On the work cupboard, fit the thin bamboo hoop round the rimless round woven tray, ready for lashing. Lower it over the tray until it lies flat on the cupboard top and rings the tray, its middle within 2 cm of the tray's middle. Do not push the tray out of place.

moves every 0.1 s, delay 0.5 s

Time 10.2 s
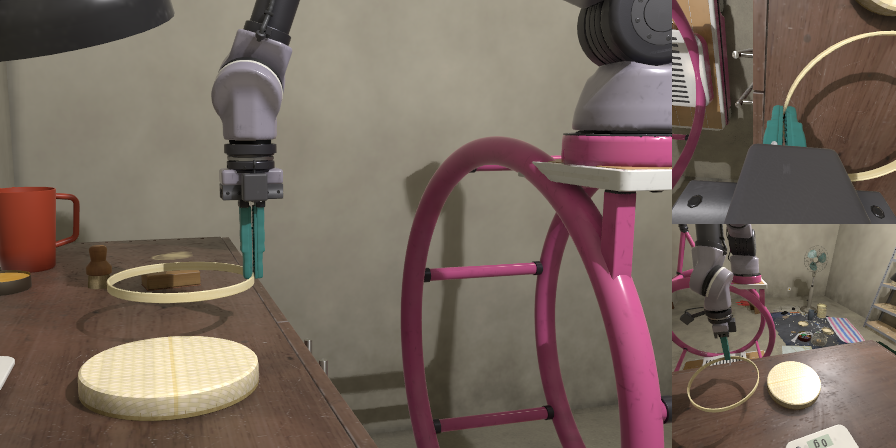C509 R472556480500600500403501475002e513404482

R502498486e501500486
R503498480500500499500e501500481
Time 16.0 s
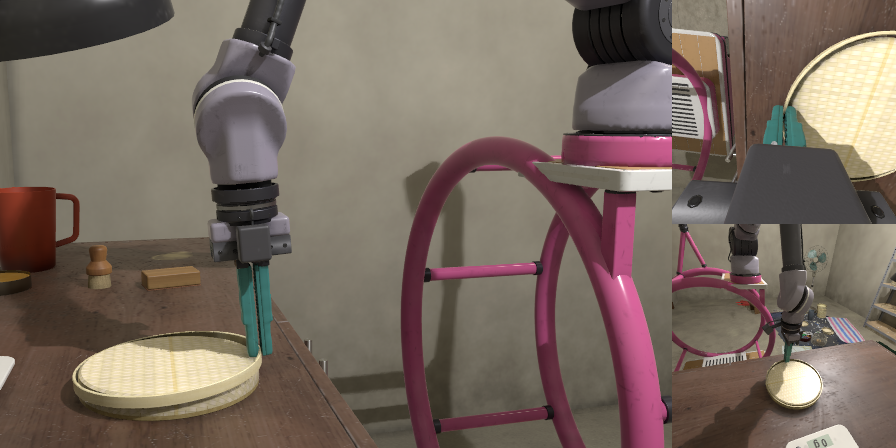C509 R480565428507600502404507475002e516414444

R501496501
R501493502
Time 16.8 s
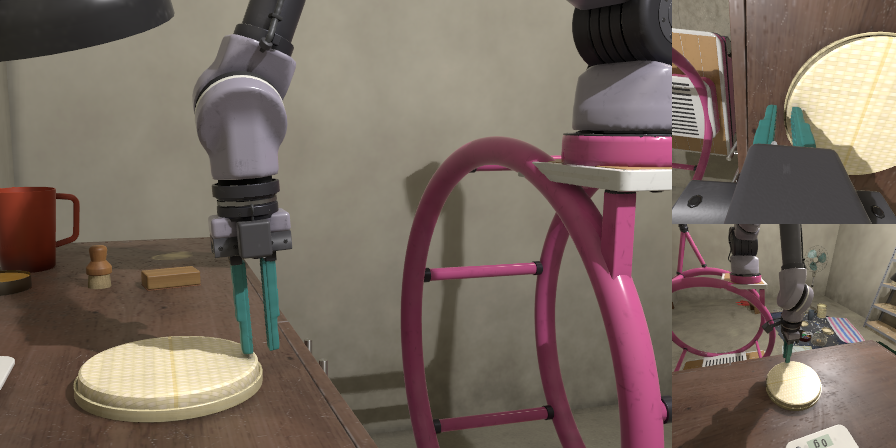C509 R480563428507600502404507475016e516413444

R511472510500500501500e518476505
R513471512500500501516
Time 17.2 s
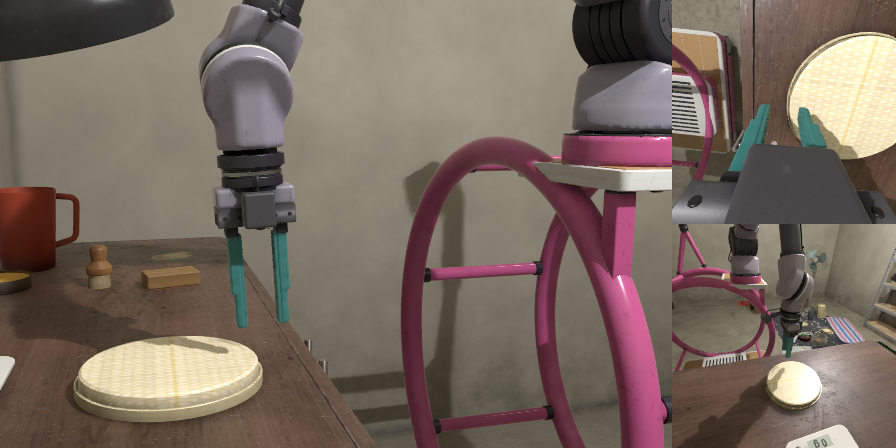C509 R480555429505600501403505475032e520407446

R516472516500500501500
R517475515500500501500
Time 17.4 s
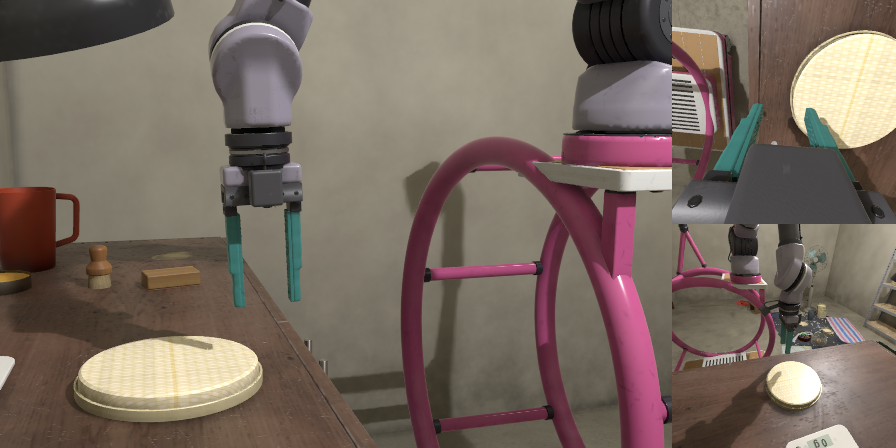C509 R482550431504600501403504475048e523402447

R515479514500500501500
R513482513
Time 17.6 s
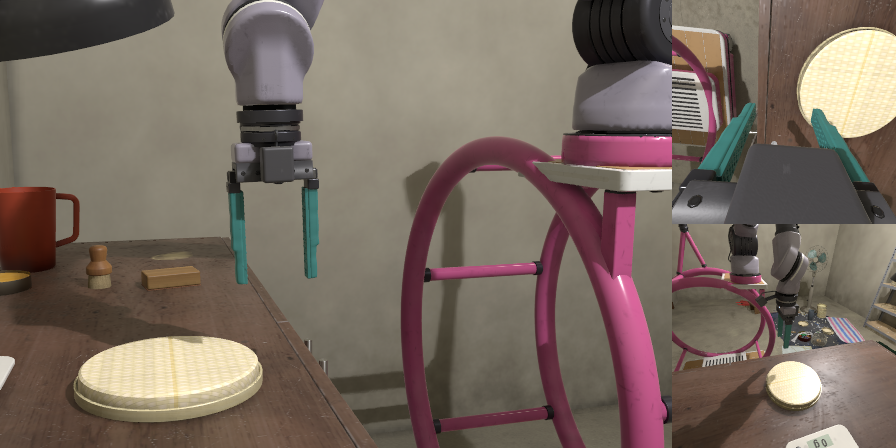C509 R485544433503600501403503475064e527397449

R510487510
R507491508500500500500
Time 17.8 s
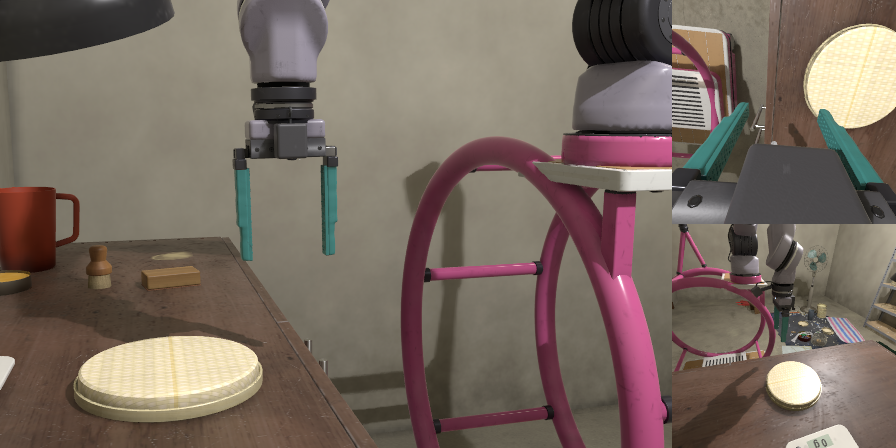C509 R488538436502600500403502475080e531391452

R503495504
hold
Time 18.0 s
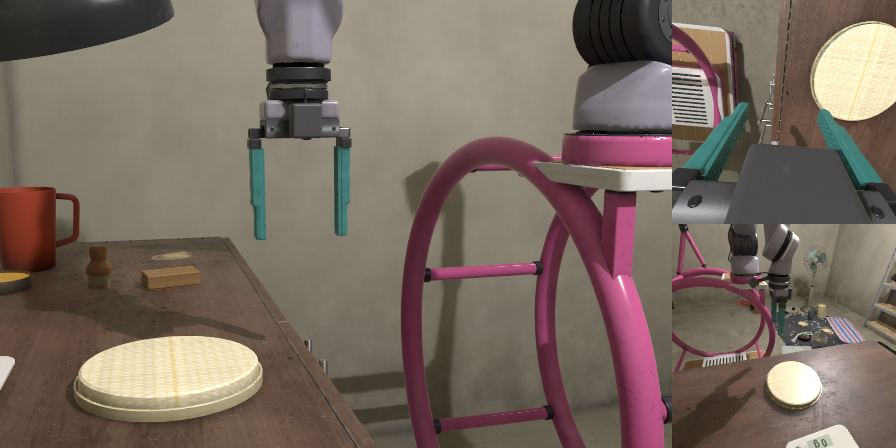C509 R491533439501600500403501475080e536386455

hold
hold
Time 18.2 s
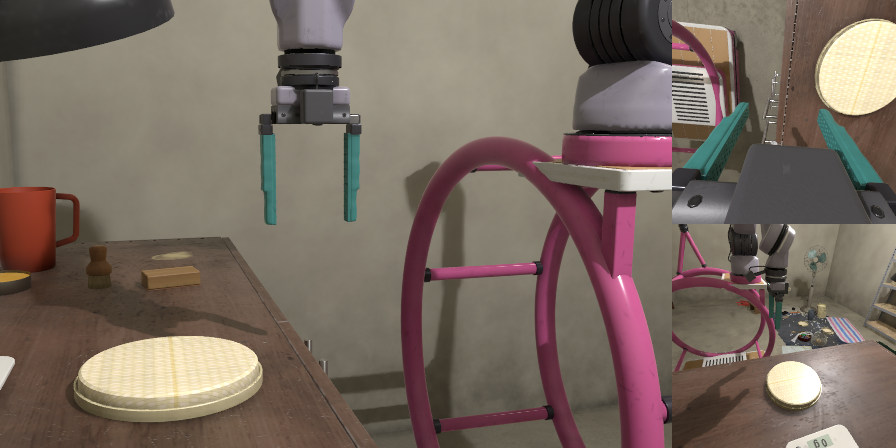C509 R494530441500600500403500475080e540383457

hold
hold
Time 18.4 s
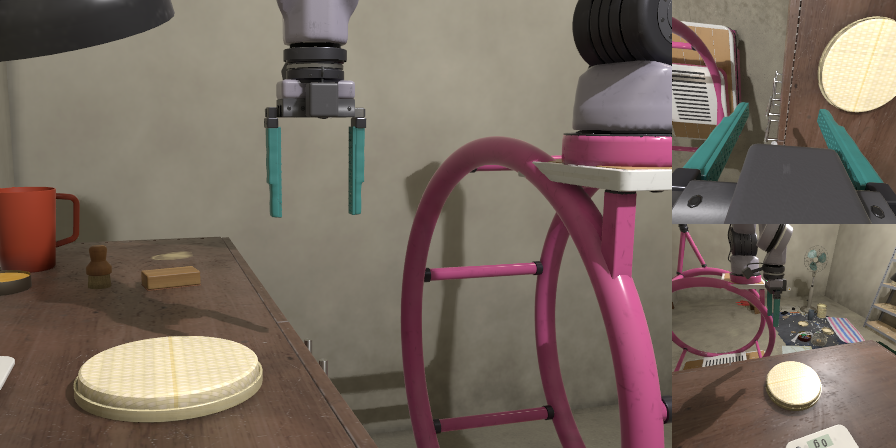C509 R494529443500600500403500475080e541381458

hold
hold
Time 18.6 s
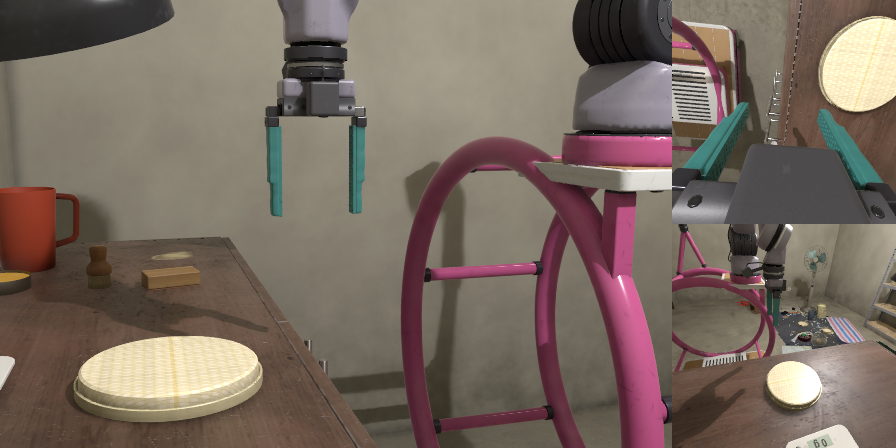C509 R494529443500600500403500475080e542381459

hold
hold
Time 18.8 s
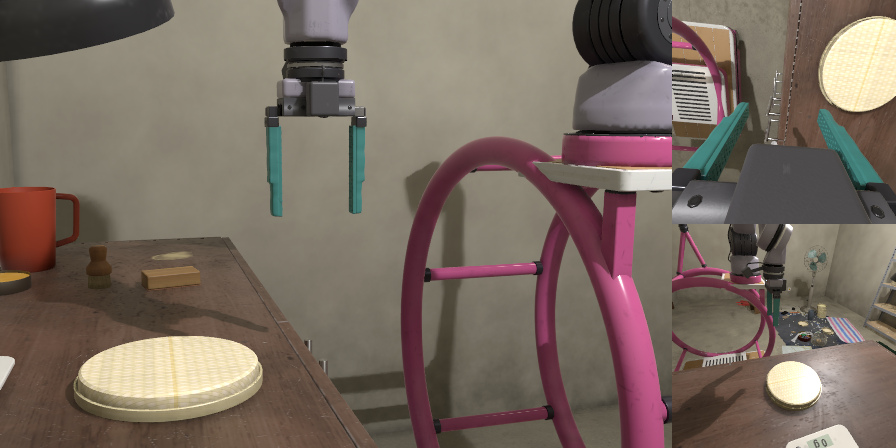C509 R494529443500600500403500475080e542381458

hold
hold
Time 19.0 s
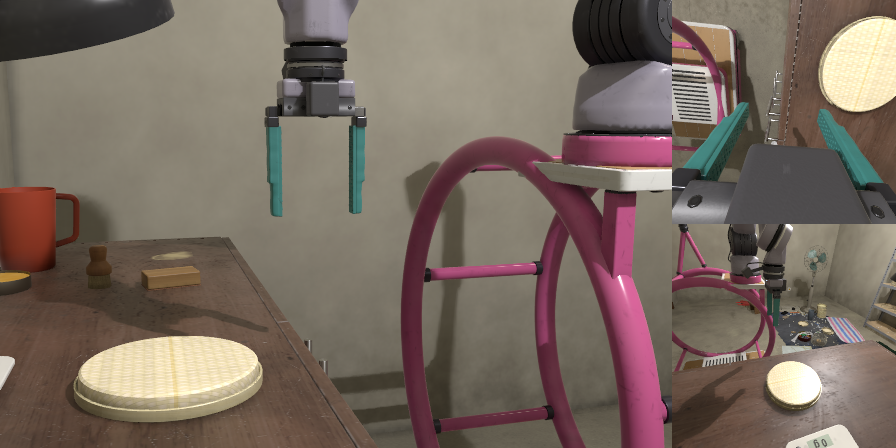C509 R494529443500600500403500475080e542381458

hold
hold
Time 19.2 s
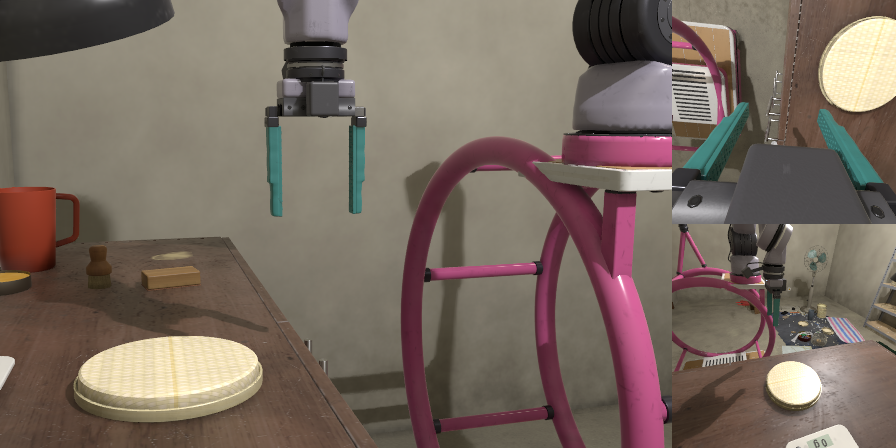C509 R494529443500600500403501475080e542381458

hold
hold
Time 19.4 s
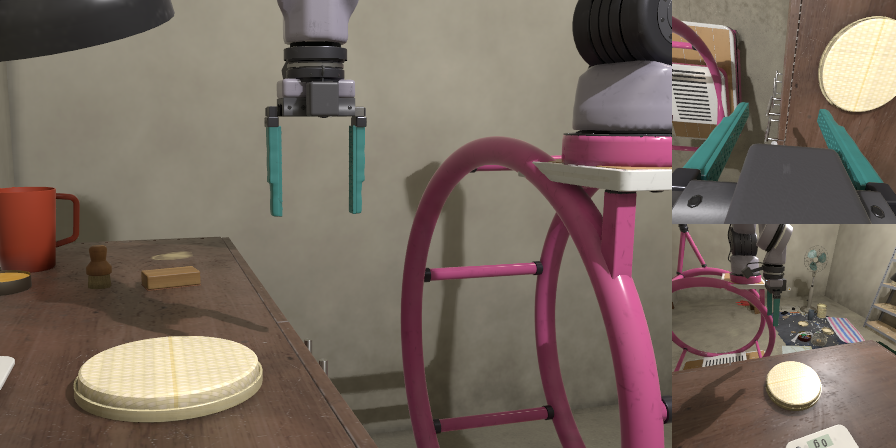C509 R494529443500600500403501475080e542381458

hold
hold
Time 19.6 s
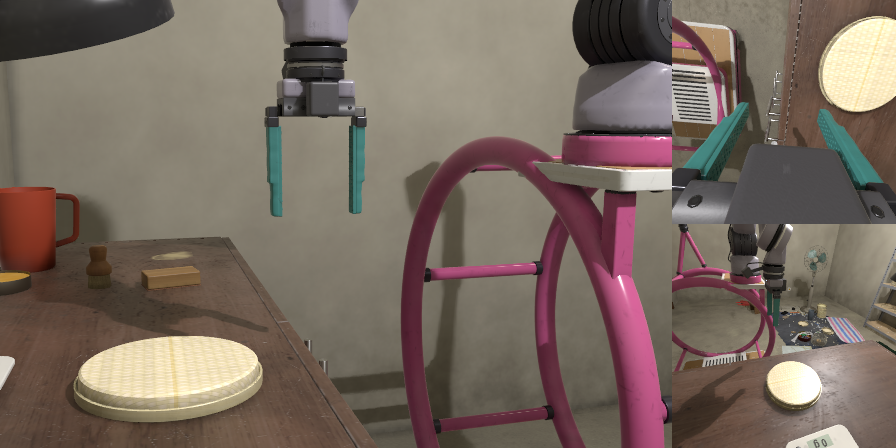C509 R494529443500600500403501475080e542381458

hold
hold
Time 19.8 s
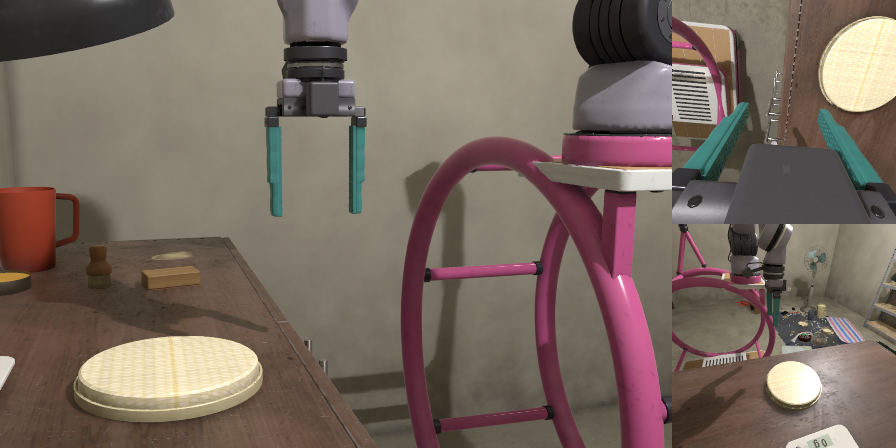C509 R494529443500600500403501475080e542381458

done
